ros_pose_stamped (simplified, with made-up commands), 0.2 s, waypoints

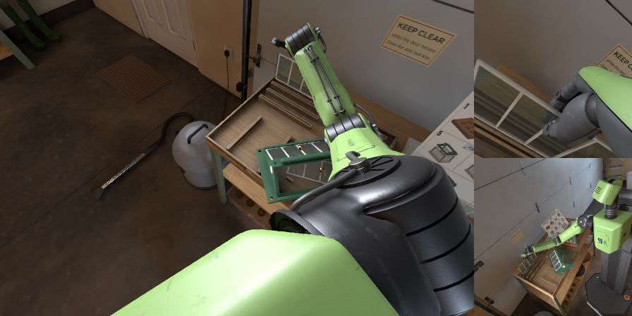R 531 -580 145, 1 -11 -99, 30 -95 11, 0, tips 15 41 124, 24 55 125, 6 55 125, -10 38 58. Base. Camera 106 -35 676, 42 -25 -87, -52 -85 0
pose: {position: {x: 0.5309, y: -0.5803, z: 0.1452}, orientation: {x: 0.987, y: 0.153, z: -0.004, w: 0.057}}
gripper: {position: 0.0000}
thumb: {thumb_x: 0.0153, thumb_y: 0.0410, thumb_z: 0.1244}
index: {index_x: 0.0241, index_y: 0.0545, index_z: 0.1254}
middle: {middle_x: 0.0057, middle_y: 0.0547, middle_z: 0.1253}
ring: {ring_x: -0.0096, ring_y: 0.0377, ring_z: 0.0584}
base: {forward: 0.0000, left: 0.0000, turn_left: 0.000}

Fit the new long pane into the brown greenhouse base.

pose: {position: {x: 0.5301, y: -0.5800, z: 0.1510}, orientation: {x: 0.987, y: 0.153, z: -0.004, w: 0.056}}
thumb: {thumb_x: 0.0164, thumb_y: 0.0531, thumb_z: 0.1203}
index: {index_x: 0.0228, index_y: 0.0489, index_z: 0.1234}
middle: {middle_x: 0.0054, middle_y: 0.0490, middle_z: 0.1226}
ring: {ring_x: -0.0097, ring_y: 0.0377, ring_z: 0.0583}
base: {forward: 0.0001, left: 0.0000, turn_left: 0.000}
